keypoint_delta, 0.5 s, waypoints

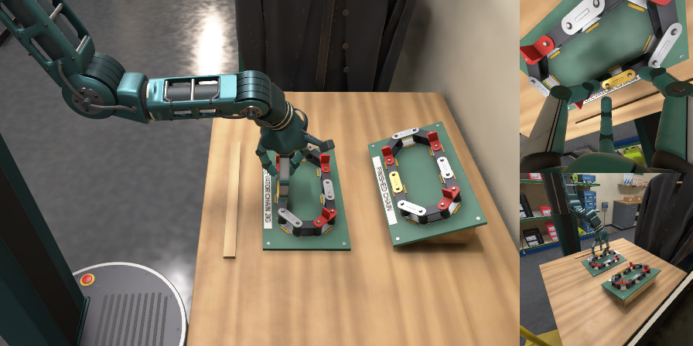R 50 684 689, 0 100 2, -86 2 -51, 51, tips 0 -20 153, 54 31 153, -17 10 153. Base. Camera 752, 0 70 71, 100 -1 0

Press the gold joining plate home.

R501497496486502490513501507t500510500i494497500m508495500
